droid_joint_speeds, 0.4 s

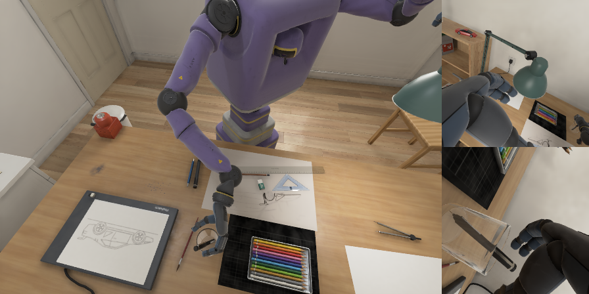R joints 45 58 -68 76 -12 -66 36, 527 -617 113, -5 -93 -38, 100 -5 0, 60, tips 17 2 105, 26 78 107, 7 78 107. L joints 85 33 -35 110 81 -87 89, 469 80 555, -15 -78 -61, -98 6 17, 83, tips 17 11 104, 26 -92 107, 7 -92 107. Torso joints 360. Camera 679 -643 737, -52 33 -79, 55 84 -1

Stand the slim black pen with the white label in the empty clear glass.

[0.02, 0.06, 0.03, 0.25, 0.06, -0.18, -0.10, 0.27, 0.000, 0.000, 0.000, 0.000, 0.000, 0.000, 0.000, 0.000, 0.000, 0.00, 0.00, 0.00, 0.00, 0.00, 0.00, 0.00, 0.00, 0.000, 0.000, 0.000, 0.000, 0.000, 0.000, 0.000, 0.000, 0.000, 0.000]
